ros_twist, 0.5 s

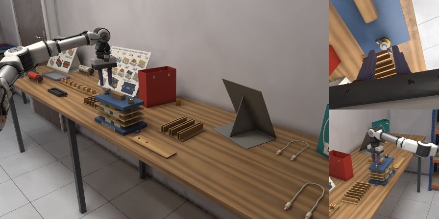R 829 151 192, 0 0 -100, -95 31 0, 32. Base. Camera -11 -850 550, 74 56 -37, 60 -80 -1

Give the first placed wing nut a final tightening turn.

twist: {linear: {x: -0.001, y: 0.002, z: -0.057}, angular: {x: 0.00, y: 0.00, z: 0.06}}
gripper: {position: 0.032}
cmd_vel: {linear: {x: 0.000, y: 0.000}, angular: {z: 0.000}}
